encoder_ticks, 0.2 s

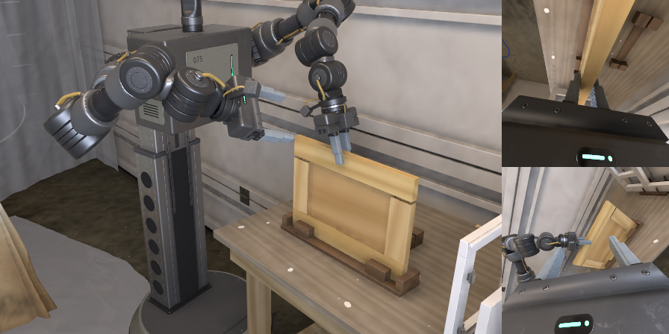R joints 80 54 -45 82 -69 34 107, 616 -289 449, 30 89 -35, 57 -46 -68, 84. L joints 118 -5 -120 84 -57 13 -9, 600 -16 272, 31 -6 -95, 18 98 0, 19. Torso joints 730. Camera 1178 -1018 731, -61 69 -39, 75 66 -2
2957,2665,1538,2984,1258,2434,3271,84,3393,1995,682,3007,1403,2196,1942,19,730

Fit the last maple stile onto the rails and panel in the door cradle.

2957,2665,1539,2985,1258,2434,3271,84,3389,1995,681,3013,1405,2186,1946,0,730
